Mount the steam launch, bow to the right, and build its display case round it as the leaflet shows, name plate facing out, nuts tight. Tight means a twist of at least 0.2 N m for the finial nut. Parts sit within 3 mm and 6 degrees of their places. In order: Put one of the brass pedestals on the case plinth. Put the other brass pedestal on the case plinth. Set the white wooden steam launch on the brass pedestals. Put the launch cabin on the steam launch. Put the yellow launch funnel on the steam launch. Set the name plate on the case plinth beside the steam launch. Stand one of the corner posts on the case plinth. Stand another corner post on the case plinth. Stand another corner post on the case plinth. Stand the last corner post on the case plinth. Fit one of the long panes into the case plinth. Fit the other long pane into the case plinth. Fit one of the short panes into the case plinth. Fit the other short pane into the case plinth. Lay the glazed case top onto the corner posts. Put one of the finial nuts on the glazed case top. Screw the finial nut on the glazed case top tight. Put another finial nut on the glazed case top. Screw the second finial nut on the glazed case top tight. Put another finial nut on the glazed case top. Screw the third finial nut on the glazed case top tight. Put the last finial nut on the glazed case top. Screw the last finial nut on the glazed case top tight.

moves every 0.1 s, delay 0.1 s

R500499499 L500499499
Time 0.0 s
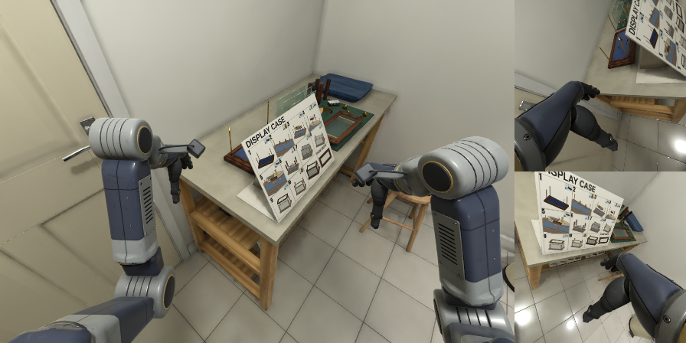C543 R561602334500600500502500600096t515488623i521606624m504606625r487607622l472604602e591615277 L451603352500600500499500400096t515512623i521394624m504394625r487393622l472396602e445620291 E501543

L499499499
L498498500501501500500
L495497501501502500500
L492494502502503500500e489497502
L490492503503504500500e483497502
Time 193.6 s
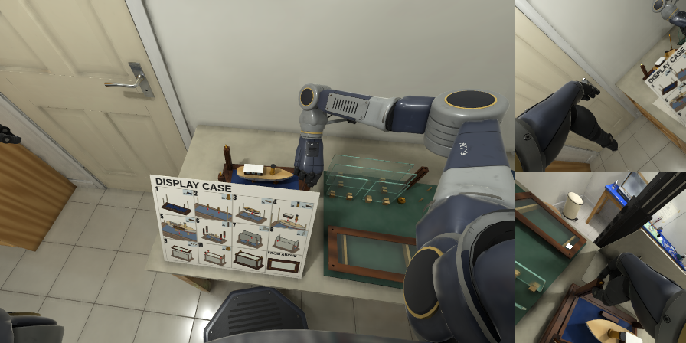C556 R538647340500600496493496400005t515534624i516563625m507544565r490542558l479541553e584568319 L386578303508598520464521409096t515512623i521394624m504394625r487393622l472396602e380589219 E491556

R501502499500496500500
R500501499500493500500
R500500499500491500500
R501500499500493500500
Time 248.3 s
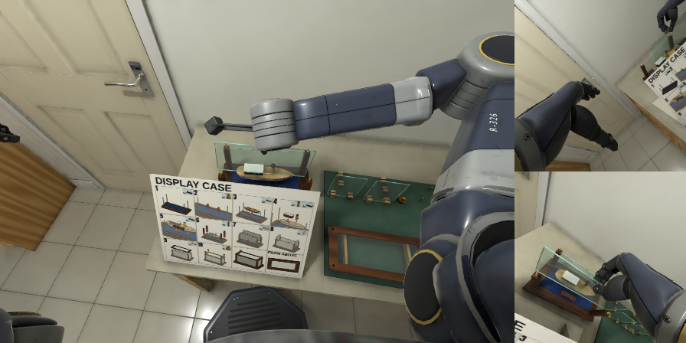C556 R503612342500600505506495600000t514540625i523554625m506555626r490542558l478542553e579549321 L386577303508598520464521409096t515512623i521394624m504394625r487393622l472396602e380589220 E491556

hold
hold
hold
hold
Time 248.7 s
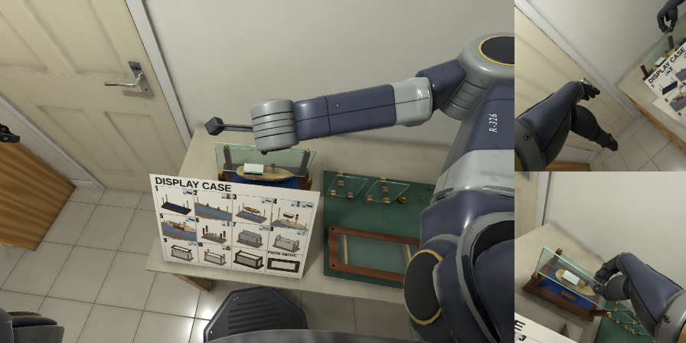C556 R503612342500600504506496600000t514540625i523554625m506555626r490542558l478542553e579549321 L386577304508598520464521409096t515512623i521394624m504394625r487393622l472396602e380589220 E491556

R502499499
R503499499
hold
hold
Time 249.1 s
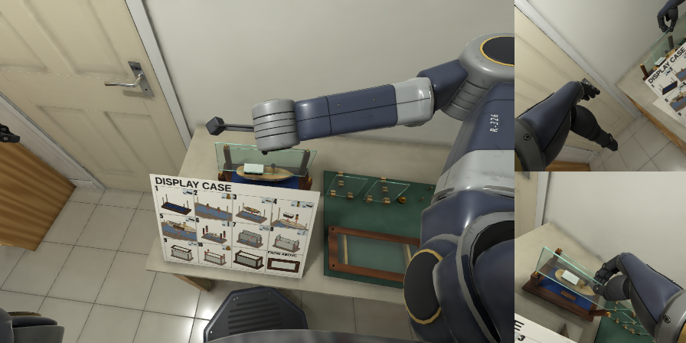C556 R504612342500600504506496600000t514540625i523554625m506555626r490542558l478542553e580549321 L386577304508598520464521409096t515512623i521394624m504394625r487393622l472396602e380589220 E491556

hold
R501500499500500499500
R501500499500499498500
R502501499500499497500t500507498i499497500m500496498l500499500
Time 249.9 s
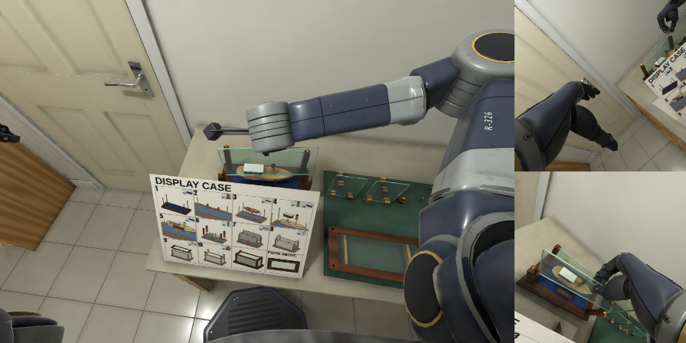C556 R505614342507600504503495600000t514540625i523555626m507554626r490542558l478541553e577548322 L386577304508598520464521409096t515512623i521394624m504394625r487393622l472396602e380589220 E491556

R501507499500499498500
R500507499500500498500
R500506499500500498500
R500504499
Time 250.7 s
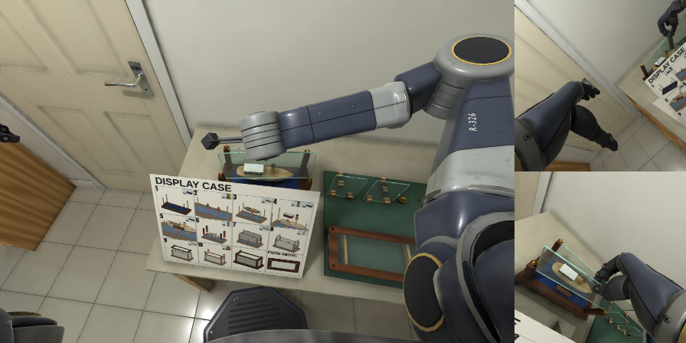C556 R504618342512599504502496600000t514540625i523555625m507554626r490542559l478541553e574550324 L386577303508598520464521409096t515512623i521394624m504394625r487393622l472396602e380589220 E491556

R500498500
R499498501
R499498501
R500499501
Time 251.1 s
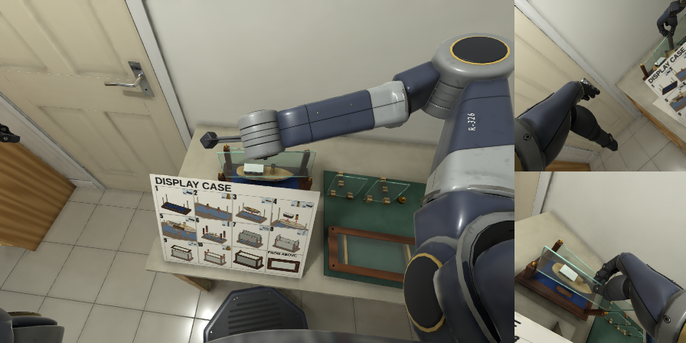C556 R504618342512599504502496600000t514540625i523555625m507554626r490542559l478541553e573550324 L386577304508598520464521409096t515512623i521394624m504394625r487393622l472396602e380589220 E491556

R501499501500501501500
R501499501500502501500
R501499501500502500500
R501500501500502500500
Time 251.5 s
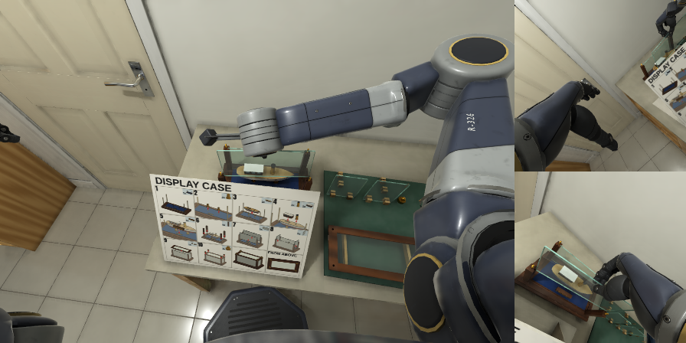C556 R503618343511599504504496600000t514540625i523555625m507554626r490542559l478541553e573551324 L386577304508598520464521409096t515512623i521394624m504394625r487393622l472396602e380589220 E491556

R500500499500501500500
R500499498501499500500e497495500
R501499497501498500500e500496500
R501499496500498500500
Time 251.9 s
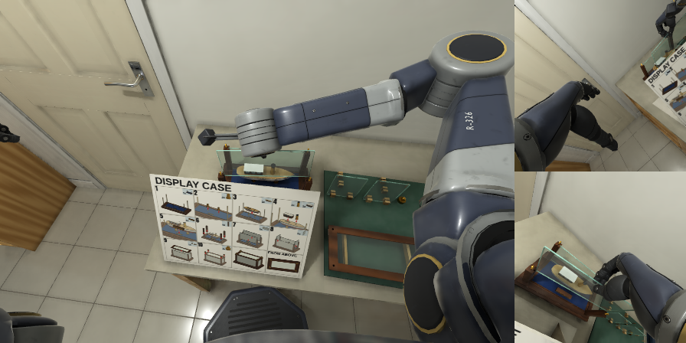C556 R503618343512599505504495600000t514540625i523555625m507554626r490542559l478541553e572550324 L386577303508598520464521409096t515512623i521394624m504394625r487393622l472396602e380589220 E491556

R501499496500498500500
R501499497500498500500
R501499499
R500499501500501500500
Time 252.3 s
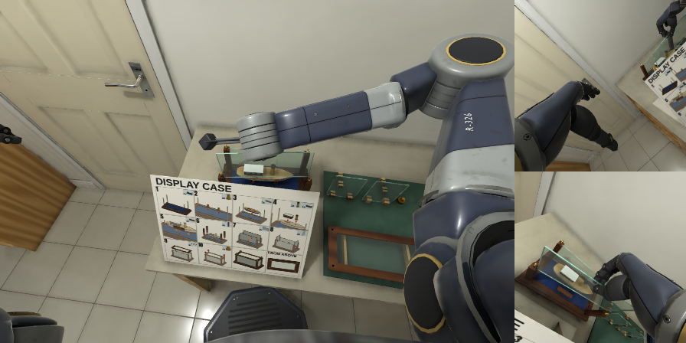C556 R503619342512599504501495600000t514540625i523555625m507554626r490542559l478541553e573551324 L386578304508598520464521409096t515512623i521394624m504394625r487393622l472396602e380590220 E491556

R500499501500502500500
R500499500
hold
hold
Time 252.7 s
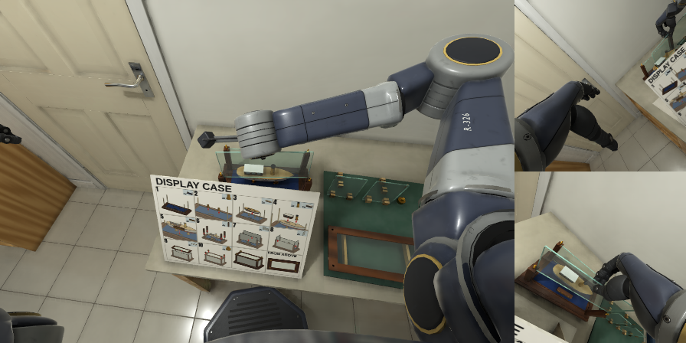C556 R502619343512599504503496600000t514540625i523555625m507554626r490542559l478541553e572551324 L386578303508598520464521409096t515512623i521394624m504394625r487393622l472396602e380590220 E491556

hold
R501500499
R501501499500501500500
R500502498
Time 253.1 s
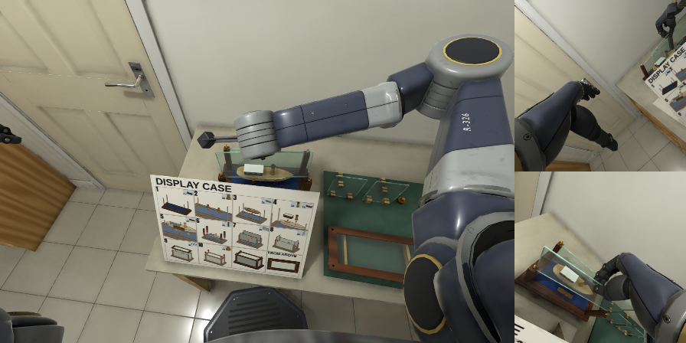C556 R502619343512599504503496600000t514540625i523555625m507554626r490542559l478541553e572551324 L386578303508598520464521409096t515512623i521394624m504394625r487393622l472396602e380590220 E491556

R500503497500501501500
R501503498
R501502498
hold
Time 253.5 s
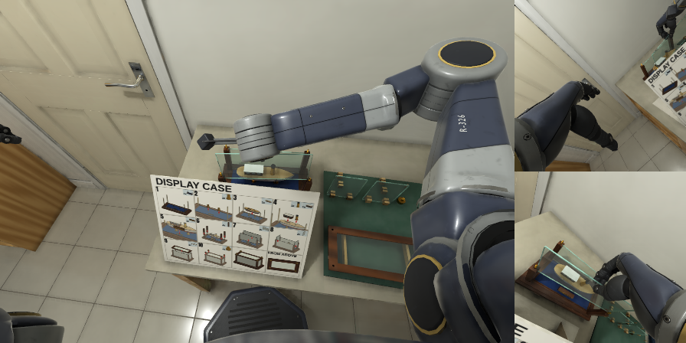C556 R502620342511599504504496600000t514540625i523555625m507554626r490542559l478541553e571552324 L386578303508598520464521409096t515512623i521394624m504394625r487393622l472396602e380590220 E491556

R502500498501501500500
R502500498501501501500
R502500498500501501500
R502499498500502501500
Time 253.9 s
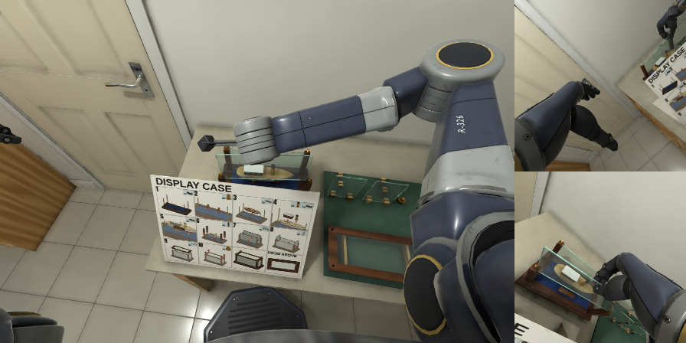C556 R502621342511599504505495600000t514540625i523555625m507554626r490542559l478541553e571553325 L386578303508598520464521409096t515512623i521394624m504394625r487393622l472396602e380590220 E491556

R501499497500502500500
R501499497500502500500
R501499497
R501500498
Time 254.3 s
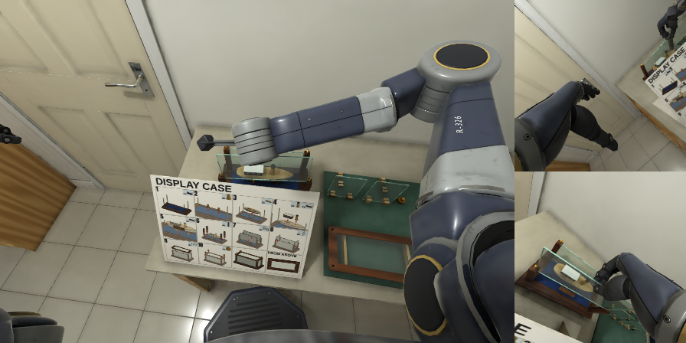C556 R502621341510599504508495600000t514540625i523555625m507555626r490542559l478541553e571553325 L386578303508598520464521409096t515512623i521394624m504394625r487393622l472396602e380590220 E491556

R502500500500499500500
R502499501500498500500
R502499501500498501500
R501499501500498501500
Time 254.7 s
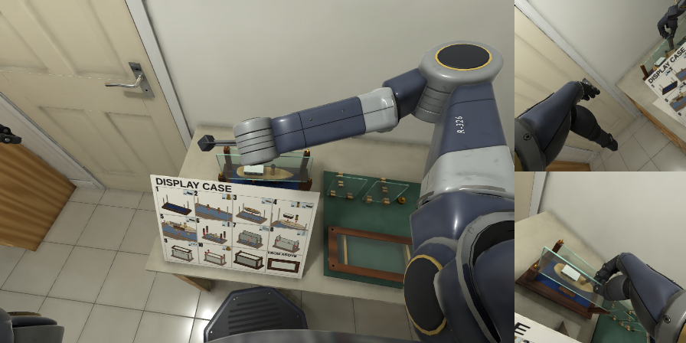C556 R502621342510599504506495600000t514540625i523555625m507554626r490542559l478541553e571553325 L386578304508598520464521409096t515512623i521394624m504394625r487393622l472396602e380590220 E491556

R501500501
R501499500
R501499498500501500500
R501499497500502500500e498497501
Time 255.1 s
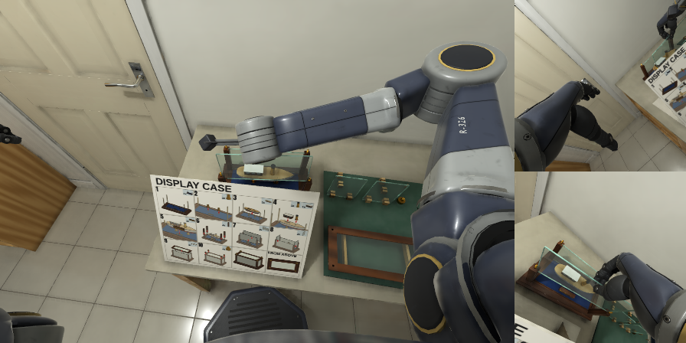C556 R502621342510599504505496600000t514540625i523555625m507554626r490542559l478541553e572553324 L386578303508598520464521409096t515512623i521394624m504394625r487393622l472396602e380590220 E491556

R502500497i500498499l501500501
R503500498501500501500
R505500499501500502500
R504500499500500502500
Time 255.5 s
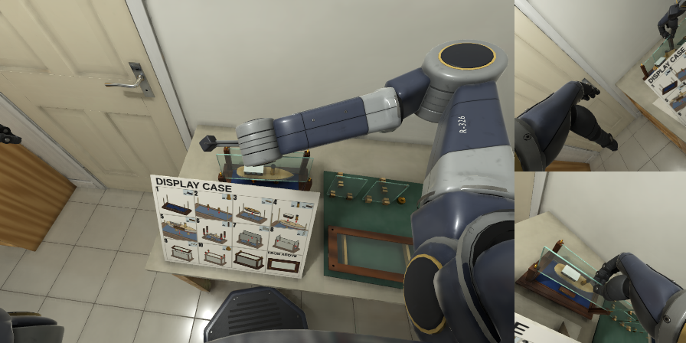C556 R503621342509600504507495600000t514540625i523555625m507555626r490542559l479541553e572553324 L386578303508598520464521409096t515512623i521394624m504394625r487393622l472396602e380590220 E491556

hold
hold
hold
R501501499t500511496i499496499m499494497
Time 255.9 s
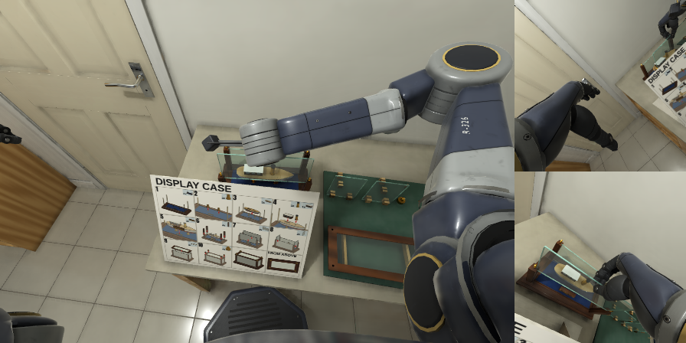C556 R503621342507600504507495600000t514540625i523555625m507555626r490542559l479541553e573553324 L386578304508598520464521409096t515512623i521394624m504394625r487393622l472396602e380590220 E491556

R502504499t500512495i499495498m499493496r500500498l500501499
R503510499500500501500r500501498l500501498
R503516499t501512496r500501498
R502524499499500501500e500513501
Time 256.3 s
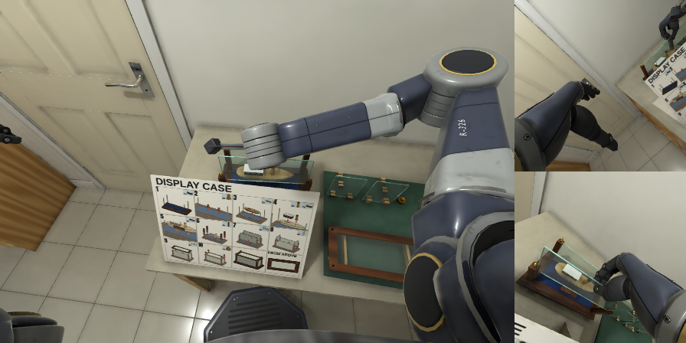C556 R504625342507600504507495600000t514541624i523554625m506554625r490543557l478542552e574555324 L386578304508598520464521409096t515512623i521394624m504394625r487393622l472396602e380590220 E491556

R502531500e497515501 Le499500500
R501534500498500500500e497518501
R501534499497500500500e497520500
R501530499498500501500e498515500
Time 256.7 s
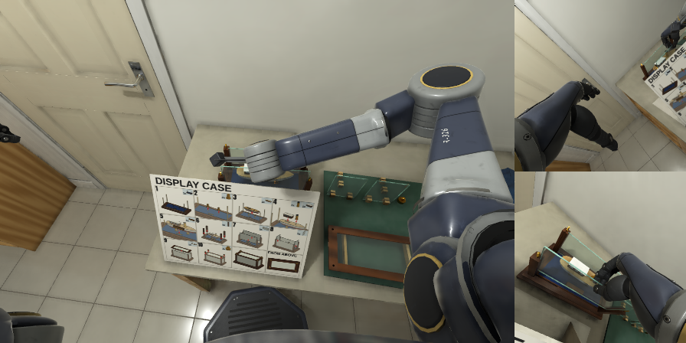C556 R504638342507600501507498600000t514541625i523554625m506554625r490543557l478542552e573561324 L386578304508598520464521409096t515512623i521394624m504394625r487393622l472396602e380589219 E491556

R501524499498500501500
R502516499
R502509499
R501505499
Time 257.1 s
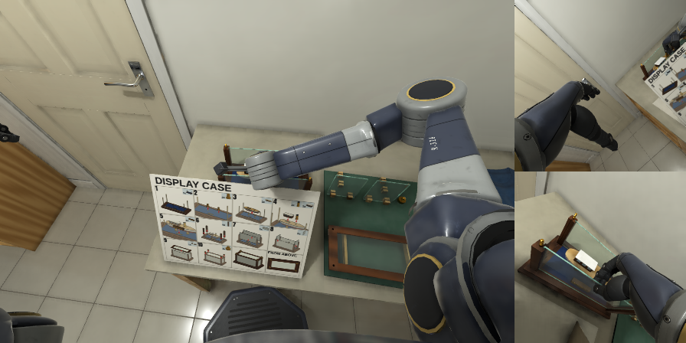C556 R504648342506600499507501600000t514541625i523554625m506554625r490543557l478542552e572567324 L386577303508598520464521409096t515512623i521394624m504394625r487393622l472396602e380589219 E491556

R501503499
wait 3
Rt501506498i500498499m500497498
Rt500501500i500499500m500499500
Rt500498500i500501500m500501500
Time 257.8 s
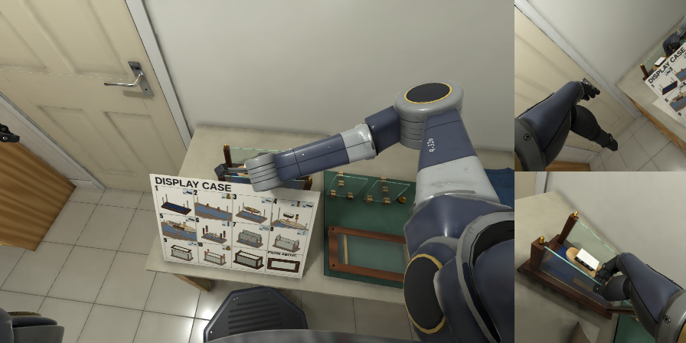C556 R504649342506600499507501600000t514540625i524555625m507555625r490543557l478542552e572568324 L386577304508598520464521409096t515512623i521394624m504394625r487393622l472396602e380589220 E491556

Rt500497500i500503500m500503500
Rt500497500i500504500m500504500
Rt500494500i500506500m500505500r500499502l500499501
Ri500503501r500498503l500498503
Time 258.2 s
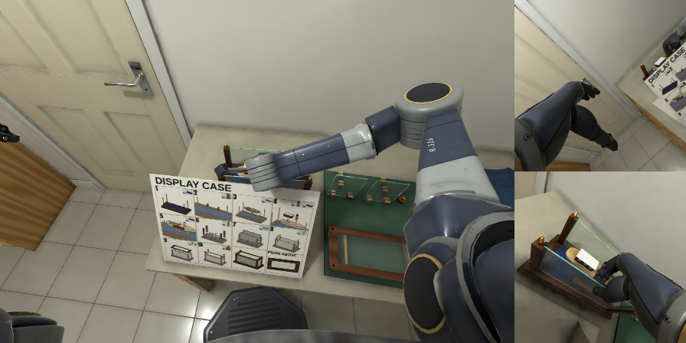C556 R504649342506600499507501600007t514537625i524558625m507558626r490543557l478542552e572568324 L386577304508598520464521409096t515512623i521394624m504394625r487393622l472396602e380589220 E491556

Rr500497504l500499502
Rt501499500r500497504l501499505
Rr500498503
R501498499r500500502l501499504
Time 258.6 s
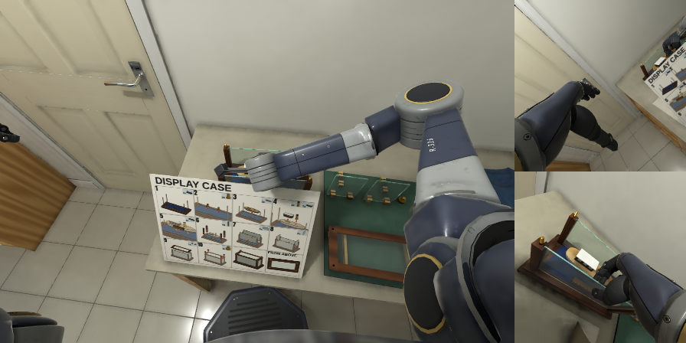C556 R504649342506600499507501600013t515533625i524561626m507561625r490539562l478540556e572568324 L386577304508598520464521409096t515512623i521394624m504394625r487393622l472396602e380589220 E491556

R501496499r500500502l500500502
R503491500l500500502
R507484500r500500502
R515479501t500499500i500501500m500501500r500501501e515483496
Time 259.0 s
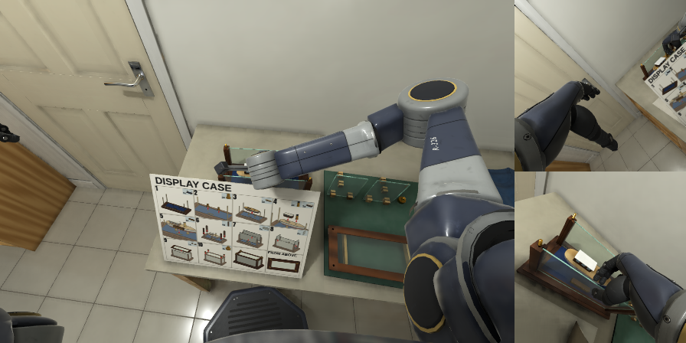C556 R505646342506600499507501600013t515533625i524561626m507561625r490539564l479539559e573567324 L386577304508598520464521409096t515512623i521394624m504394625r487393622l472396602e380589220 E491556

R526476503501501501500r500501501e526479491
R538477505501502501500t500497500i500503500m500503500r500501501e537479484
R548480506501502501500e545478476 Le500501501
R553485506502502501500e547479469
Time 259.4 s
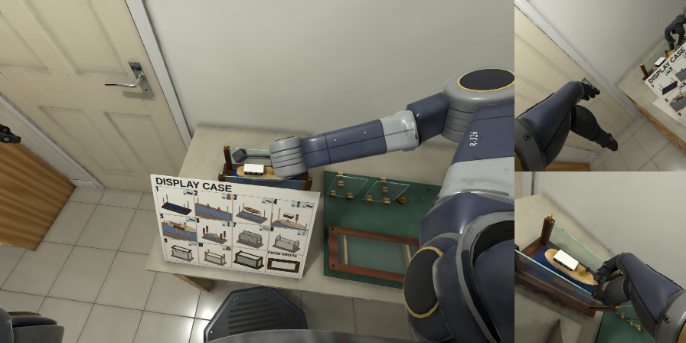C556 R518637344505600500509500600017t515531625i524563626m507563625r490540566l479539560e584559319 L386578303508598520464521409096t515512623i521394624m504394625r487393622l472396602e380589219 E491556

R555491505502502501500e544482464
R556498504501502501500e543486459
R556505503500502501500e538491457
R555510501499502502500e531494457
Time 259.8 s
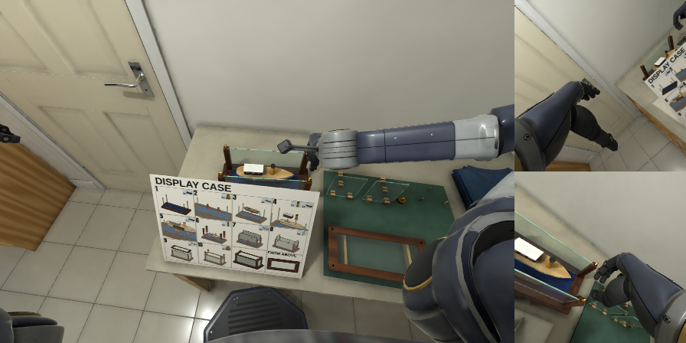C556 R542634347503600502512498599019t515530625i524564626m507564625r490540566l479539560e605551304 L386578304508598520464521409096t515512623i521394624m504394625r487393622l472396602e380589220 E491556

R554515499499502502500e526495459
R551518497500502501500e520499464
R545519496500502501500e515501470
R535516495e510502477
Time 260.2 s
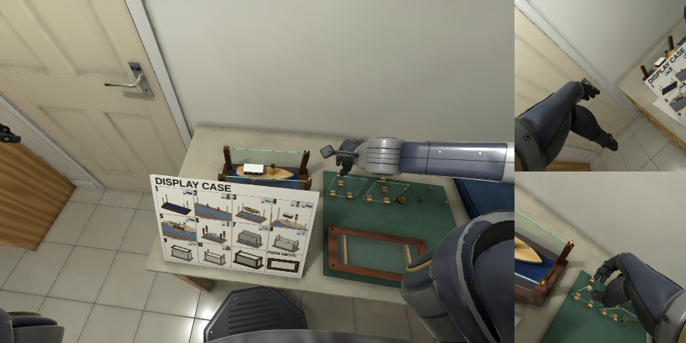C556 R565641347501600501515499599019t515530625i524564626m507564625r490540566l479539560e617549285 L386578304508598520464521409096t515512623i521394624m504394625r487393622l472396602e379589220 E491556

R523510496e506502485
R512505498500500500500e503503492
R504501499
R501500499
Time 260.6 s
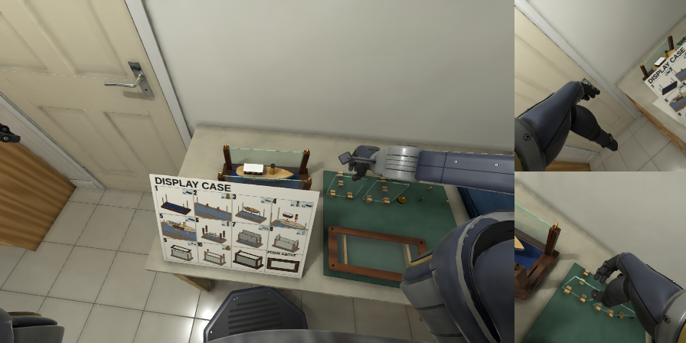C556 R573645346500600500515500599019t515530625i524564626m507564625r490540566l479539560e620550278 L386577304508598520464521409096t515512623i521394624m504394625r487393622l472396602e379589220 E491556

hold
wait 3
R499500499
hold
R499499499
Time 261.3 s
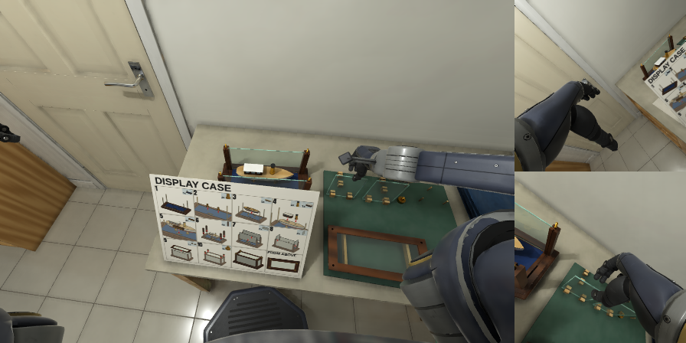C556 R573645346501600500515500599019t515530625i524564626m507564625r490540566l479539560e620550278 L386577304508598520464521409096t515512623i521394624m504394625r487393622l472396602e379589220 E491556

hold
hold
R501503499
R501507499500500501500
R501511499
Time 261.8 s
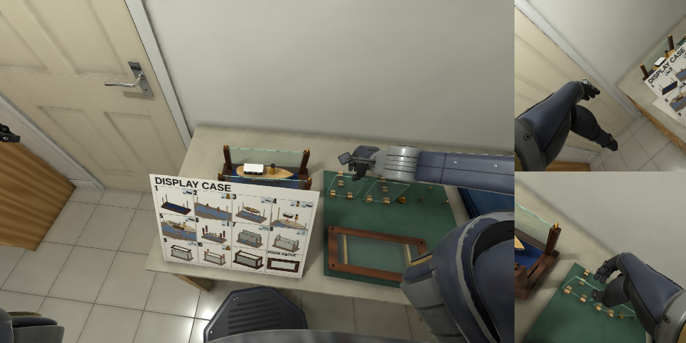C556 R573646346501600500515500599019t515530625i524564626m507564625r490540566l479539560e620551278 L386577304508598520464521409096t515512623i521394624m504394625r487393622l472396602e379589220 E491556

R501513500
R501512499
R501509499
R500506499
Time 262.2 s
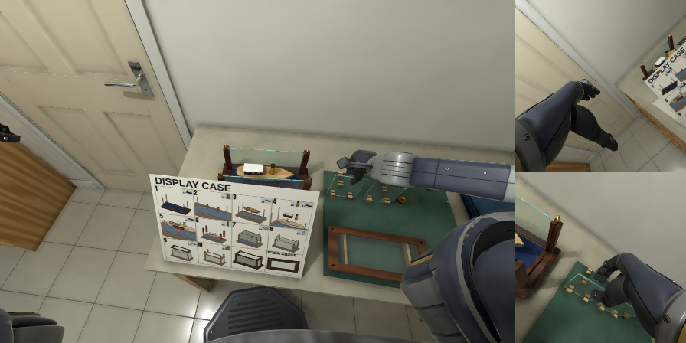C556 R573651346500600500515500599019t515530625i524564626m507564625r490540566l479539560e620556277 L386577304508598520464521409096t515512623i521394624m504394625r487393622l472396602e379589220 E491556

R500504499
hold
hold
Rt500507500i500494500m500495500
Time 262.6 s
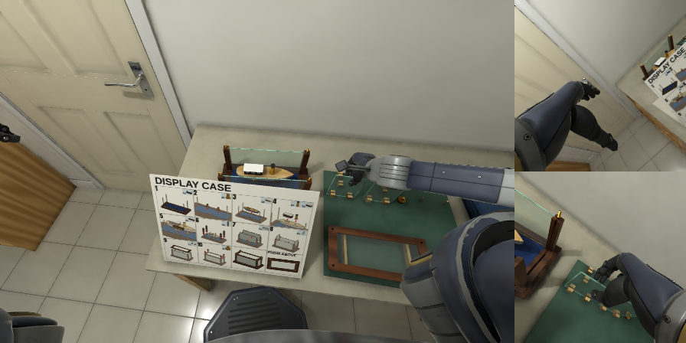C556 R573653346500600500515500599019t515530625i524564626m507564625r490540566l479539560e621558277 L386577304508598520464521409096t515512623i521394624m504394625r487393622l472396602e379589220 E491556

Ri500493500
Rt500507499i500493499m500494499
Rt500507499i500492499m500494499
Rm500495500
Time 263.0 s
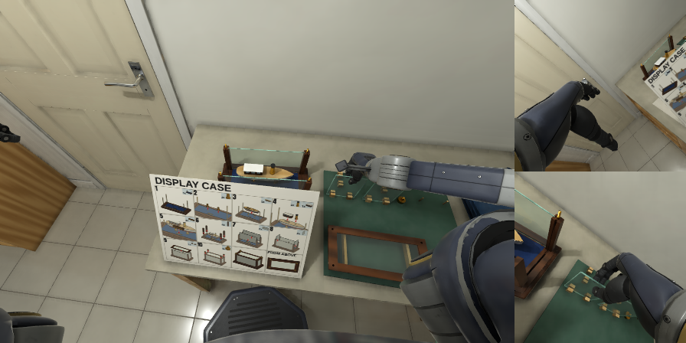C556 R573653346500600500515500599007t515536625i524557626m507559625r490540566l479539560e621558277 L386577304508598520464521409096t515512623i521394624m504394625r487393622l472396602e379589220 E491556

Rt500504500i500495500m500496500
Rt500499500i500500499m500495501
R500499499t501504498i499497498m500499499
R500498499t501508497i499496498r500500497l500500497
